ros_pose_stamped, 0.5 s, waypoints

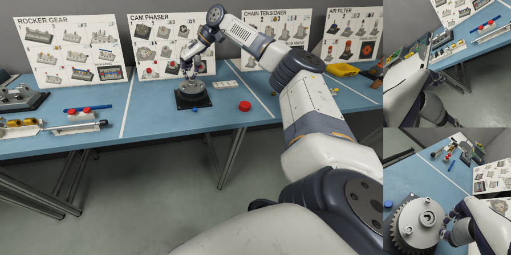R 641 -341 86, 1 0 -100, 38 92 0, 4, tips 15 33 125, 15 61 126, 6 43 74, -10 40 66, -21 39 59. L 400 400 164, 0 0 -100, -100 0 0, 96, tips 15 12 123, 21 -106 124, 4 -106 125, -13 -107 122, -28 -104 102. Base. Head -31 46. Camera 119 -41 385, 60 -35 -72, -51 -86 0
right_pose: {position: {x: 0.6409, y: -0.3409, z: 0.0859}, orientation: {x: 0.195, y: 0.981, z: 0.000, w: 0.003}}
right_gripper: {position: 0.0039}
right_thumb: {thumb_x: 0.0152, thumb_y: 0.0330, thumb_z: 0.1245}
right_index: {index_x: 0.0155, index_y: 0.0605, index_z: 0.1256}
right_middle: {middle_x: 0.0065, middle_y: 0.0434, middle_z: 0.0745}
right_ring: {ring_x: -0.0099, ring_y: 0.0402, ring_z: 0.0661}
right_little: {little_x: -0.0211, little_y: 0.0394, little_z: 0.0594}
left_pose: {position: {x: 0.3995, y: 0.4001, z: 0.1643}, orientation: {x: 0.707, y: -0.707, z: 0.000, w: 0.000}}
left_gripper: {position: 0.0960}
left_thumb: {thumb_x: 0.0151, thumb_y: 0.0120, thumb_z: 0.1231}
left_index: {index_x: 0.0211, index_y: -0.1057, index_z: 0.1242}
left_middle: {middle_x: 0.0040, middle_y: -0.1062, middle_z: 0.1253}
left_ring: {ring_x: -0.0125, ring_y: -0.1069, ring_z: 0.1215}
left_little: {little_x: -0.0281, little_y: -0.1044, little_z: 0.1022}
base: {forward: 0.0000, left: 0.0000, turn_left: 0.000}
head: {pan: -0.532, tilt: 0.801}

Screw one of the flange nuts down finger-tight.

right_pose: {position: {x: 0.6410, y: -0.3412, z: 0.0851}, orientation: {x: 0.365, y: 0.931, z: -0.001, w: 0.003}}
right_gripper: {position: 0.0000}
right_thumb: {thumb_x: 0.0166, thumb_y: 0.0459, thumb_z: 0.1208}
right_index: {index_x: 0.0179, index_y: 0.0482, index_z: 0.1222}
right_middle: {middle_x: 0.0065, middle_y: 0.0434, middle_z: 0.0715}
right_ring: {ring_x: -0.0099, ring_y: 0.0402, ring_z: 0.0631}
right_little: {little_x: -0.0211, little_y: 0.0394, little_z: 0.0564}
left_pose: {position: {x: 0.3996, y: 0.3998, z: 0.1644}, orientation: {x: 0.707, y: -0.707, z: 0.000, w: 0.001}}
